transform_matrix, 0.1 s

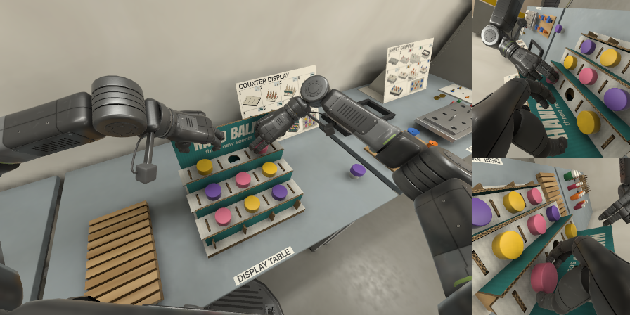R 511 -51 1042, 31 31 -90, -70 71 0, 47, tips 15 16 124, 24 78 125, 6 78 125, -10 43 56, -22 42 51. L 397 122 1132, 41 14 -90, -31 95 1, 57, tips 15 -11 124, 24 -83 125, 6 -83 125, -10 -41 66, -21 -40 60. Base. Head 4 49. Camera 71 6 1474, 66 4 -75, 7 -100 0
right matrix: -0.642 -0.701 0.311 0.511 -0.628 0.713 0.312 -0.051 -0.441 0.004 -0.898 1.042; gripper: 0.047; thumb: 0.015 0.016 0.124; index: 0.024 0.078 0.125; middle: 0.006 0.078 0.125; ring: -0.010 0.043 0.056; little: -0.022 0.042 0.051
left matrix: -0.855 -0.311 0.415 0.397 -0.277 0.951 0.142 0.122 -0.438 0.007 -0.899 1.132; gripper: 0.057; thumb: 0.015 -0.011 0.124; index: 0.024 -0.083 0.125; middle: 0.006 -0.083 0.125; ring: -0.010 -0.041 0.066; little: -0.021 -0.040 0.060
base: 0.000 0.000 0.000
head: 0.066 0.851

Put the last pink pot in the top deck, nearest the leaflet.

right matrix: -0.651 -0.682 0.334 0.510 -0.612 0.731 0.300 -0.061 -0.449 -0.010 -0.893 1.062; gripper: 0.049; thumb: 0.015 0.013 0.124; index: 0.024 0.081 0.125; middle: 0.006 0.081 0.125; ring: -0.010 0.043 0.057; little: -0.021 0.041 0.051
left matrix: -0.830 -0.445 0.337 0.376 -0.403 0.895 0.189 0.123 -0.386 0.021 -0.922 1.178; index: 0.024 -0.082 0.125; middle: 0.006 -0.082 0.125; ring: -0.010 -0.041 0.065; little: -0.021 -0.040 0.059
head: 0.068 0.851
